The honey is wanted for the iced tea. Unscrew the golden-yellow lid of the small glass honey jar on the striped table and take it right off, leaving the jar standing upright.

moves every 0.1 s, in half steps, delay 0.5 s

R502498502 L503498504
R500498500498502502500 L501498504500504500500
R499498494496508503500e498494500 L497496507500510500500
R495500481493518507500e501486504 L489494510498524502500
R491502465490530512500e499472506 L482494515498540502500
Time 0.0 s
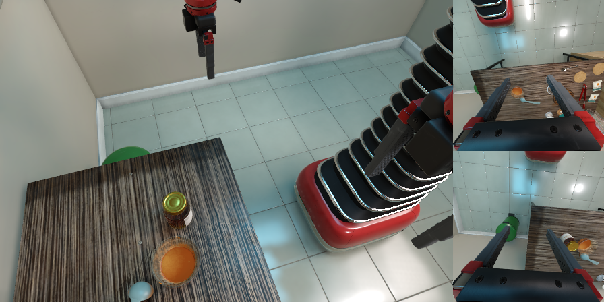C555 R488617399500600500529500404080e533547422 L551579286500600500529500404080e597517302

R488504449482542515500e511486506 L475492522499560504500
R486506435476554518500 L468490527499578504500
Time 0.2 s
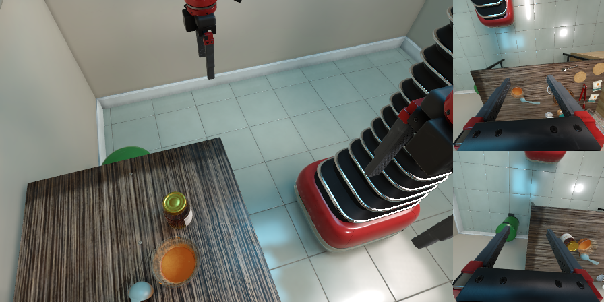C555 R488617399500600500528500404080e533547422 L551579286500600500529500404080e597517302

R484504417466566517500 L460490532497592505500
R484500405458576516500 L455490537495604505500
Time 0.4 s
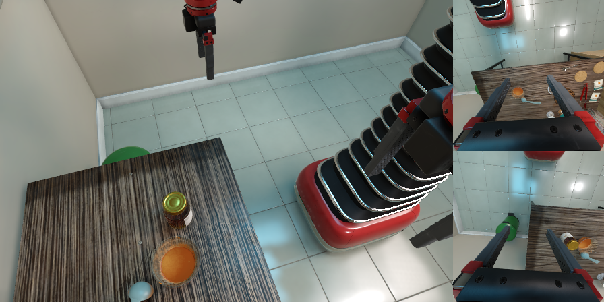C555 R488617398499600498525499403080e533547422 L550579287500600500524500403080e596517302

R485492395447584514500 L451490540495612505500
R486486393441588509500 L450488542493618505500
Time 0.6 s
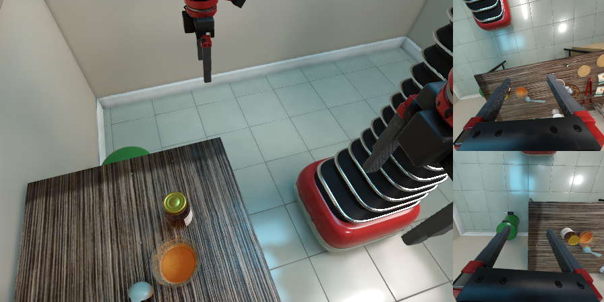C555 R487617395496600497519497402080e533546423 L549579287499600500515500401080e596517303

R490478392434590504500 L450486542493620505500
R491472396429590498500 L449486540491620505500
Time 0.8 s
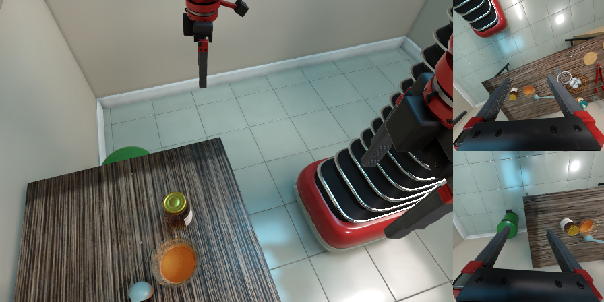C555 R485618389489599490500490400080e535547423 L545578290498600500488499401080e593516304

R495466400424588493500 L447486540491620505500e458496528
R496458404421586487500 L448488542489620506500
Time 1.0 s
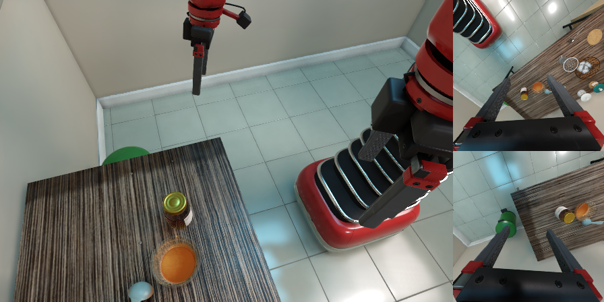C555 R484618381482597481480478405080e538553421 L541577293496600499459498409080e591516306

R497448411416586480500 L446488542486620504500e454502533
R498442415411584475500 L448488542486620504500
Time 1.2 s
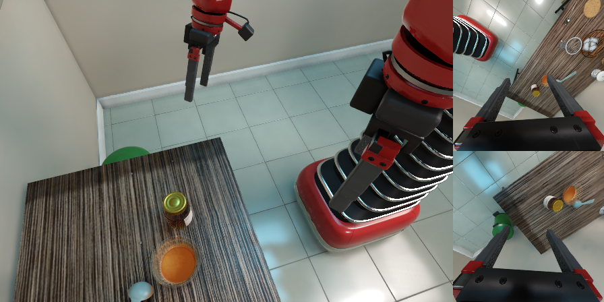C555 R483617372474592471459462417080e543560418 L537576296495600499432496426080e588515308

R497434426407582469500 L448488542486620504500e458496532
R500434433404578466500 L450488542484620504500e455500535
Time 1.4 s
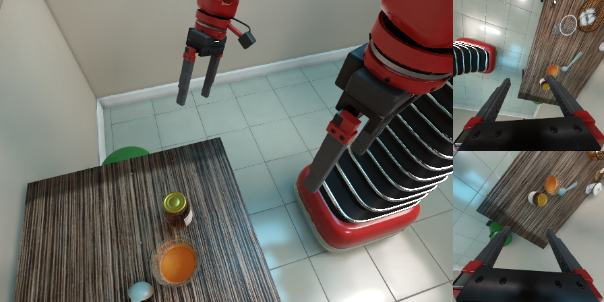C555 R482614364467586460441449438080e547566415 L533575299493600499413493452080e585515310

R498430444404572464500 L449486538484614504500e459494534
R498430456408566463500 L451488538484608504500
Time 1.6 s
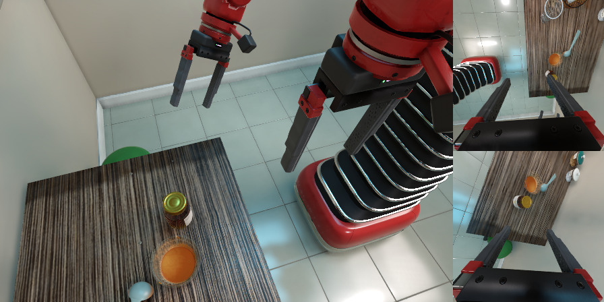C555 R482612358462580453430442458080e549569413 L529575301492600498404492475080e584515312

R495432468414556466500 L457488535486596504500e466492529
R497440478425548469500 L464490532486582502500e470502529
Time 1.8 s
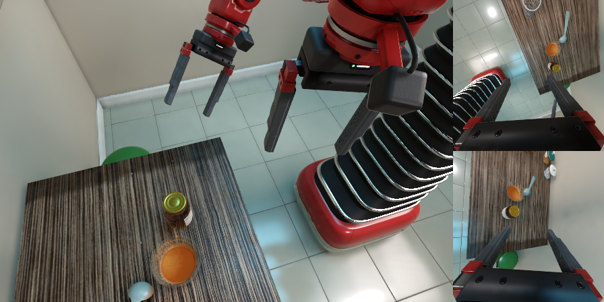C555 R481607351456571445420441489080e553572411 L525574304490600498401491507080e580515314

R498456488440536475500 L473492524488564502500e475504524
R499466492455526482500 L482494517492546501500
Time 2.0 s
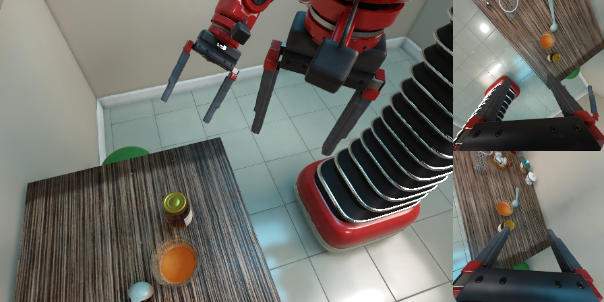C555 R481601345448558437415454527080e559577409 L520573308488599497412491546080e576515318

R500478498470516488500 L490496512494528501500
hold
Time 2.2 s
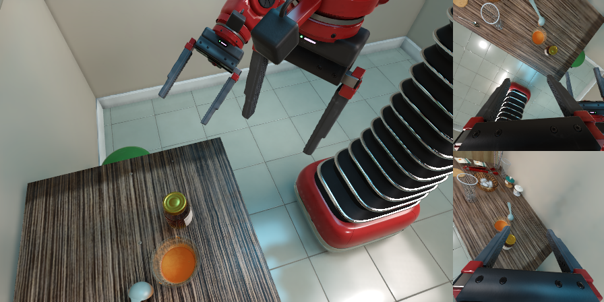C555 R480597342444550434417467545080e561578408 L517573310487599497423492564080e575514319

L499496504498506500500
hold
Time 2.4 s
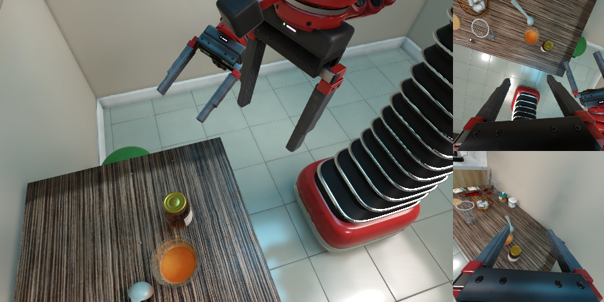C555 R480591340439540432423488563080e566580406 L514572312486599497443494582080e571514322

hold
hold
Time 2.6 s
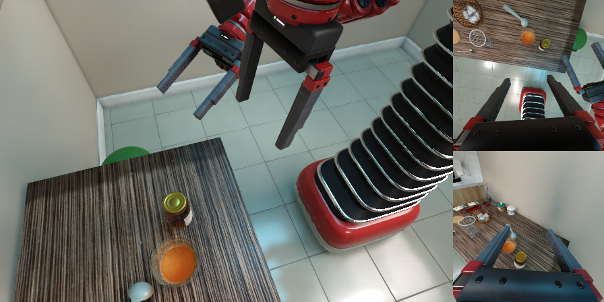C555 R480590339437537432425496567080e567580406 L513572313485599497450496586080e571514323

hold
hold
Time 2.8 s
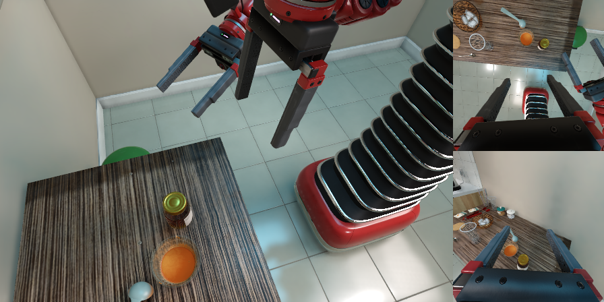C555 R480589339436535432427500568080e568581405 L512572314485599496453496588080e570514323

hold
R504496501 L507496503
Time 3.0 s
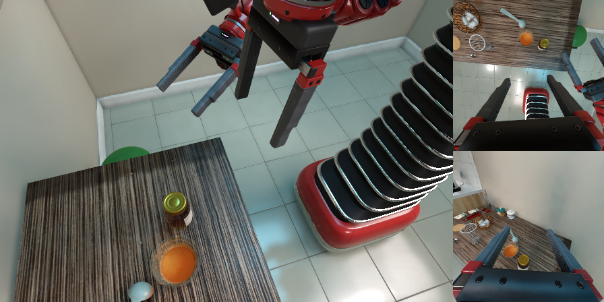C555 R480589339436534432427500569080e568581405 L512572314485599496454496589080e570514324

hold
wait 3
L503498504
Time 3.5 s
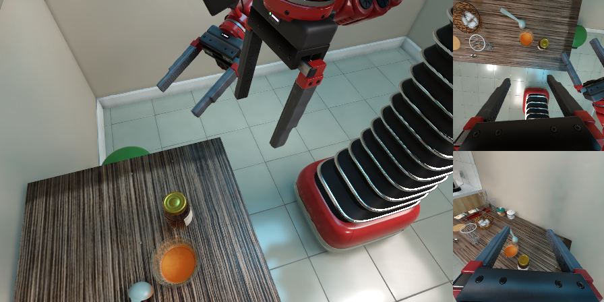C555 R480589339436534432427500569080e568581405 L512572314485599496454496588080e570514324

R503500504 L503502504
R503508504e494510503 L503508504e498512500
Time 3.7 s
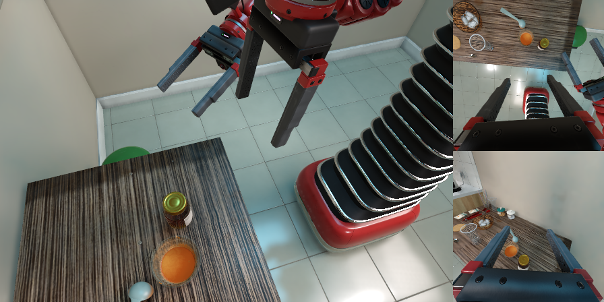C555 R480589339436534432427500569080e568581405 L512571314485599496453496588080e570514323

R502518502e494520503 L503518504e498522500
R502528502e495524505 L502528502e498530500
R500540502e494538503 L502538502e498538500
R501546504 L502544502e496544501
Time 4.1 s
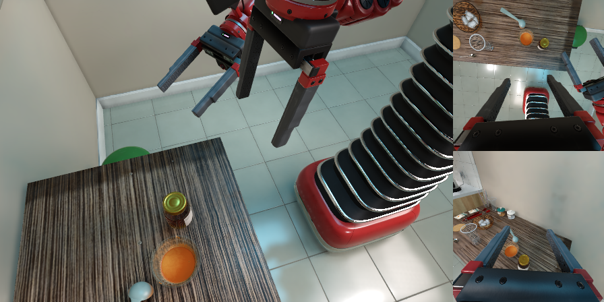C555 R480589339436534432427500569080e568581405 L512572314485599496453496588080e571514323

R504542501e496542503 L502540502e498540500
R502536502e496540503 L502538502e498536500
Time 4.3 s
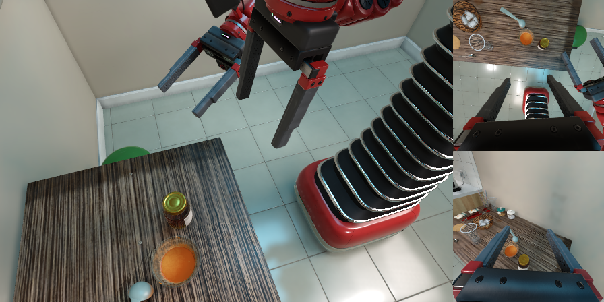C555 R480590339436534431427500568080e568582405 L512573314485599496453496588080e571516323

R502532502e494534503 L502532502e498532500
R502538502e494542503 L503538504e498538500
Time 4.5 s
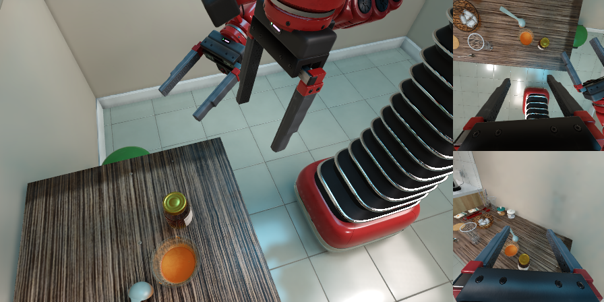C555 R480593340435534432427500569080e568585405 L512576314485599496453496588080e571519323

R503550504e496550503 L502548502e498548500
R502552502e496554503 L501552504e498552502
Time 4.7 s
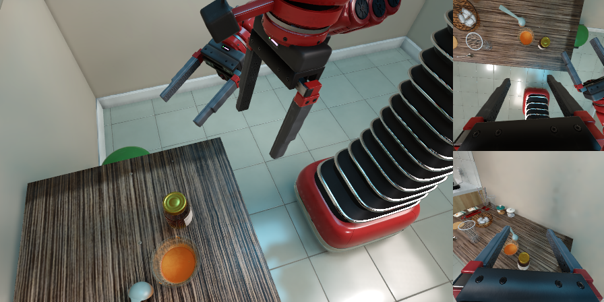C555 R480597339436534431427500569080e568588405 L512580314485599496453496588080e571522323

R502552502e494554503 L502552502e498552500
R502550502e496556503 L502552502e498552500
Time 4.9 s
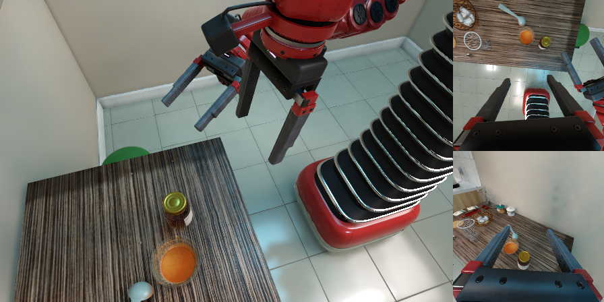C555 R480599339436534431427500569080e568590405 L512582314485599496454496588080e571524323

R502550502e494554503 L502550502e498552500
R502552502e494554503 L502554502e498554500
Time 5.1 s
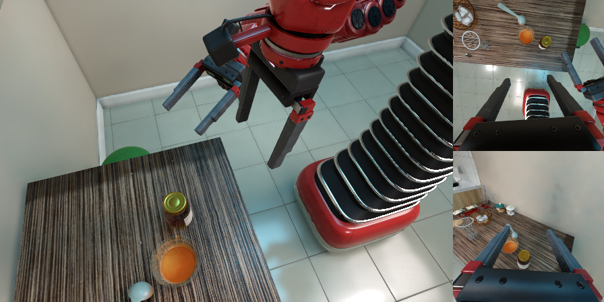C555 R480602340435534432427500569080e568593405 L512585314485599496454496588080e571527323

R502554500e496558503 L502556502e498556500
R502558502e496560501 L502558502e496558503
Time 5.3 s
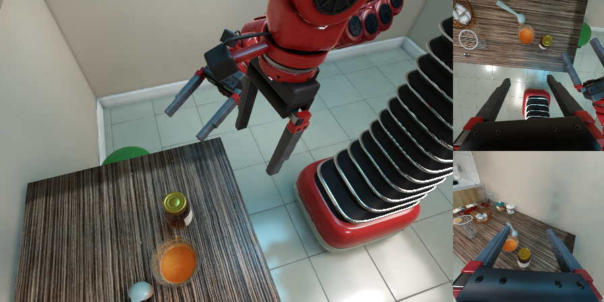C555 R480607340436534432427500569080e568597405 L512589314485599496453496588080e571531323

R502558502e494558503 L502556502e498556500
R502554502e496558503 L502554502e498554500
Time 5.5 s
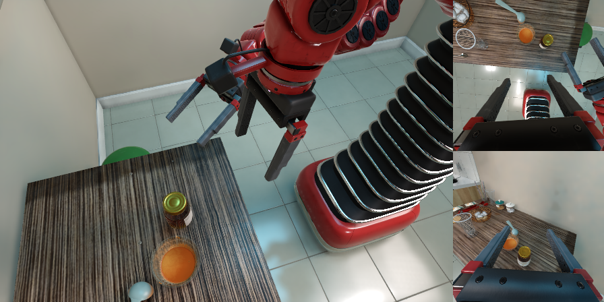C555 R480612340436534432427500569080e568603405 L512595314485599496453496588080e571537323

R502552502e494556501 L503552504e496554503
R500550502e494554503 L503550504e498552502
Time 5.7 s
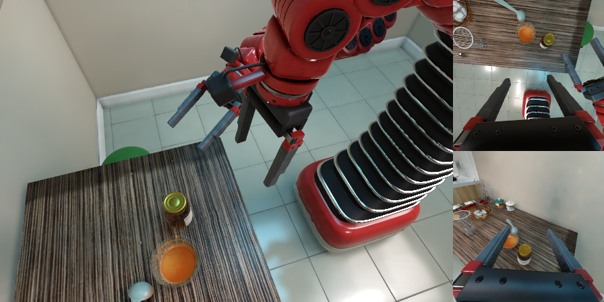C555 R480615339436534432427500569080e568605405 L512598314485599496454496588080e571540323

R502554502e494558501 L500554502e498554502
R502558502e494558503 L500558502e498558500
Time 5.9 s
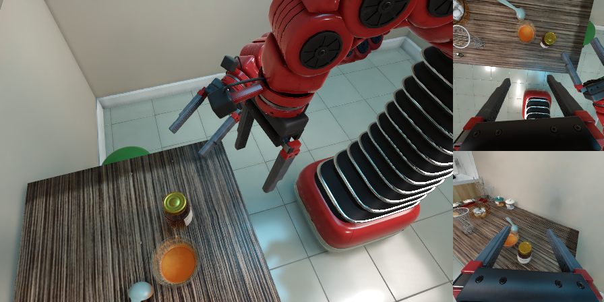C555 R480620340436534432427500569080e568610405 L512603314485599496453496588080e571544323

R502558502e494562501 L502558502e498558500
R500558502e494560503 L502558502e498560500
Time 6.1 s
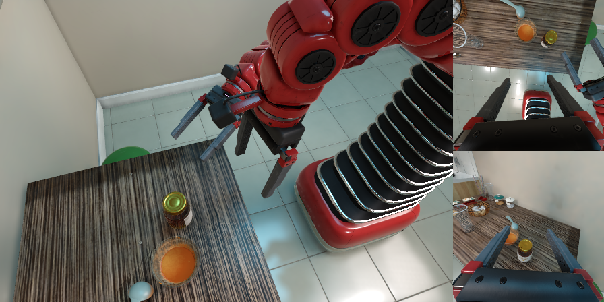C555 R480625339436534432427500569080e568615405 L512607314485599496454496588080e571549323

R500548502e494552503 L502548502e498548500
R502532502e496540499 L502532502e496536501
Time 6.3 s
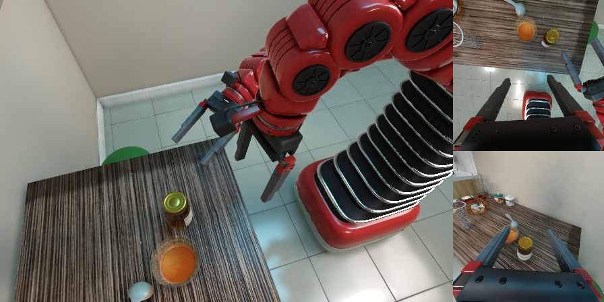C555 R480630339436534432427500569080e568621405 L512613314485599496453496588080e571555323

Re496524499
Re498510498
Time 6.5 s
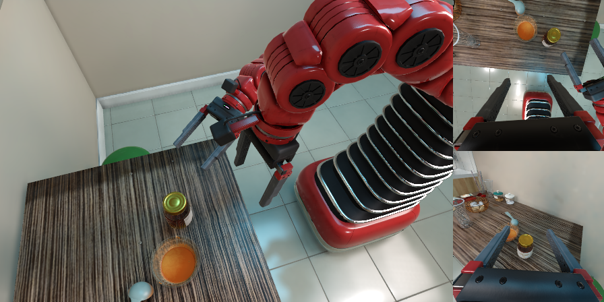C555 R480634339436534431427500569080e568624405 L512616314485599496453496588080e571558323

Re499502496
hold
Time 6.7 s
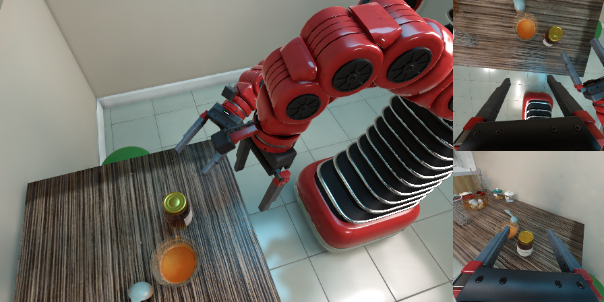C555 R480638339436534432427500569080e568628405 L512621314485599496453496588080e571562323

L500498502
hold
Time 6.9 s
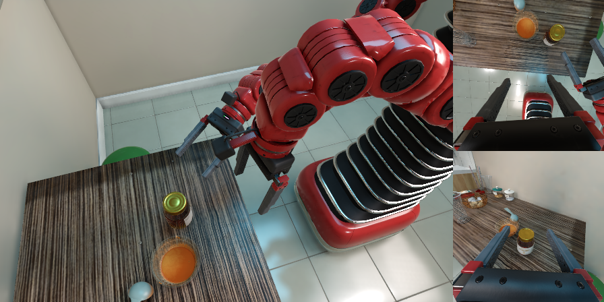C555 R480642339436535432427501569080e568632406 L512623314485599496454497588080e571566323

L503498504
hold
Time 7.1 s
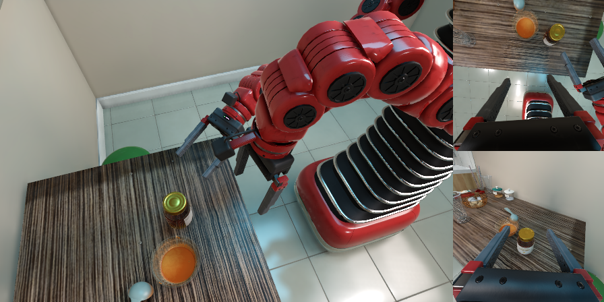C555 R480641340435534432427500569080e568634406 L512624314485599496454496589080e570567323

hold
hold
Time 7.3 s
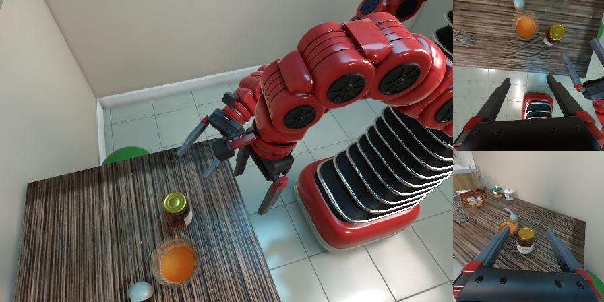C555 R480642339436534432427500569080e568634405 L512624314485599496453496588080e570568323

hold
hold
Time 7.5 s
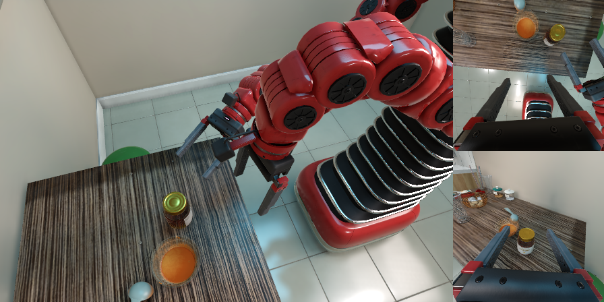C555 R480642339436534432427500569080e568634405 L512624313485599496453496588080e570567323

hold
R502500502 L502500502
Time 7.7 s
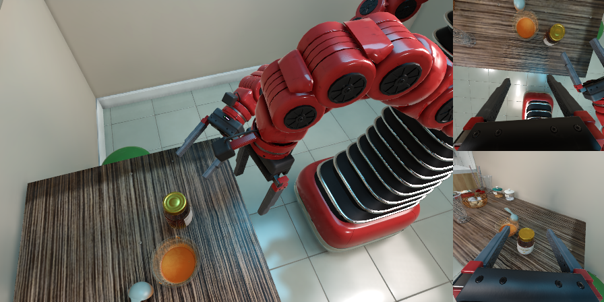C555 R480642339436534432427500569080e568634406 L512624314485599496453496588080e570567323

R502508502e494510501 L502508502e496508501
R502524502e496526503 L502524502e496524501
R500542502e494546501 L502542502e496544501
R500560502e496558503 L502560502e498556502
R500568502e496566503 L500570502e498568500
R502570502e498566502 L502570502e498566502
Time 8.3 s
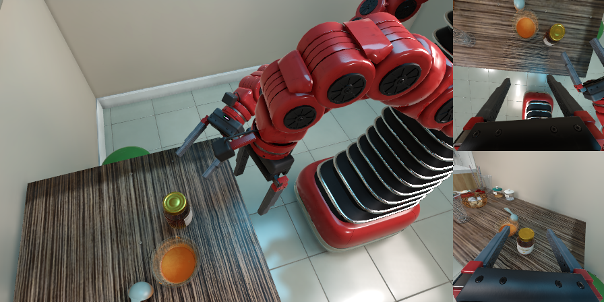C555 R480642340436534432427500569080e568634406 L512624314485599496453496588080e570568323

R502566502e496566503 L502564502e498566500
R502560502e496564503 L502560502e498562500
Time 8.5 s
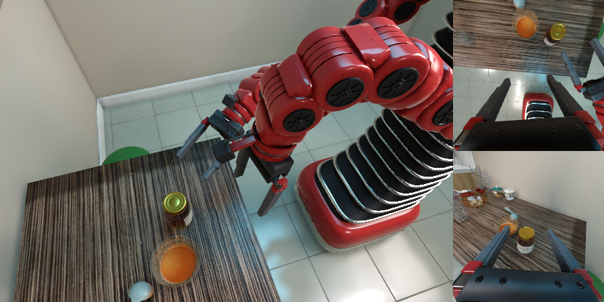C555 R480645340436534432427500569080e568637406 L513627314485599496453496588080e570571323

R502560502e494562503 L502560502e496562501
R502560502e496562501 L502560502e498560500
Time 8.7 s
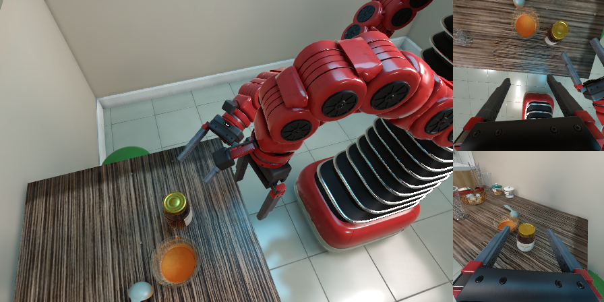C555 R480649340436534432427500569080e568639406 L512631314485599496453496588080e570573323

R500558502e494562501 L502556502e498556502
R500548502e494558499 L502548502e496550503
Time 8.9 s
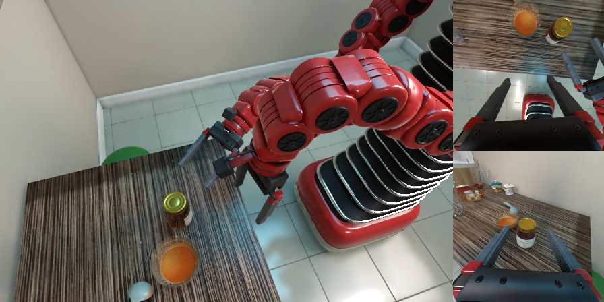C555 R480655340436534432427500569080e568645406 L512637314485599496454496588080e570579323

R502530502 L502532502e496538501
R502514502 L500516502
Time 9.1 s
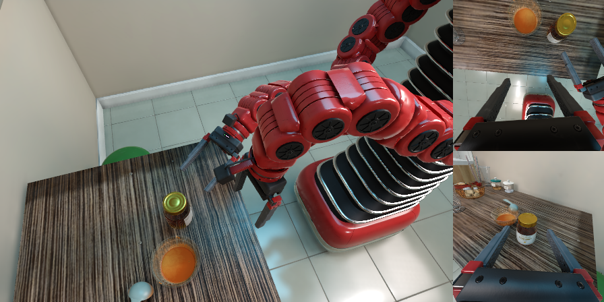C555 R480660340436534432427500569080e568650406 L512642314485599496454496588080e570584323

hold
hold
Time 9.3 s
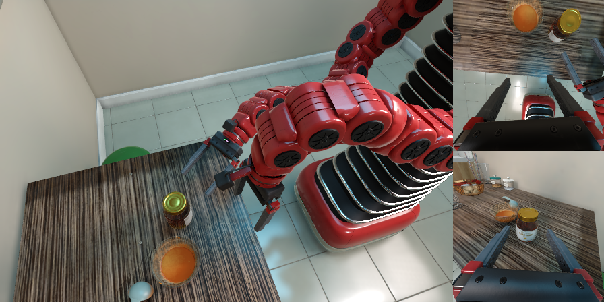C555 R480666340436534432427500569080e568657406 L513648314485599496453496588080e570591323

hold
hold
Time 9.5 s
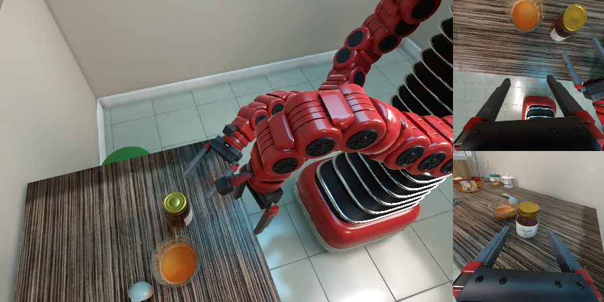C555 R480669340436534432427500569080e568659406 L513651314485599496453496588080e570593323

R495502493
R486506484
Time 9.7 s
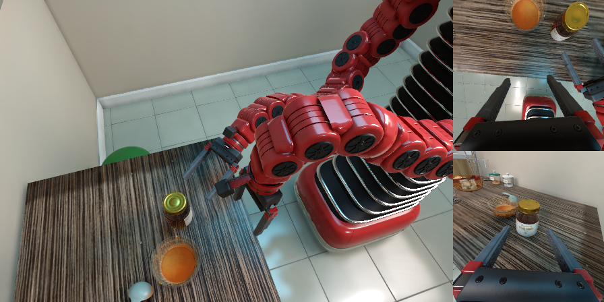C555 R480670340436534432427500569080e568662406 L512652314485599496453496588080e570596323

R473512470 L502498502
R464520459
R457522452
